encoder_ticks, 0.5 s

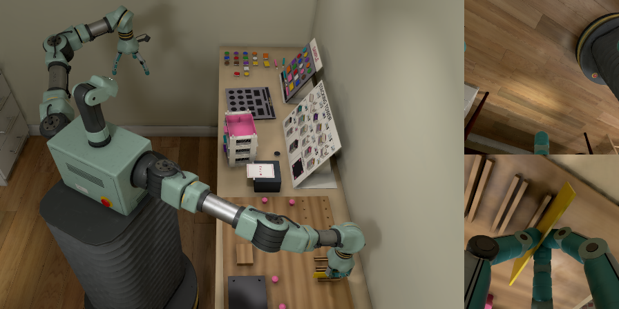R joints 75 96 -104 54 -94 80 -99, 196 -793 67, 0 0 -100, -86 -51 1, 0, tips 0 -9 146, 5 4 145, -5 4 146. L joints 110 44 -99 76 -119 122 -100, 561 327 309, 0 0 -100, 0 -100 0, 142, tips 0 82 147, 71 -41 147, -71 -41 147. Torso joints 361. Base. Camera -562 -766 1391, 60 31 -74, 48 -88 2
2901,3137,868,2661,977,2962,918,0,0,-9,146,5,4,145,-5,4,146,3305,2546,917,2907,696,3433,906,142,0,82,147,71,-41,147,-71,-41,147,361,0,0,2048

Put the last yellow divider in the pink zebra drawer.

2923,3190,1050,2767,760,3161,931,41,0,20,125,-28,-17,111,28,-16,110,3306,2545,916,2905,696,3434,905,142,0,82,147,71,-41,147,-71,-41,147,360,0,0,2048
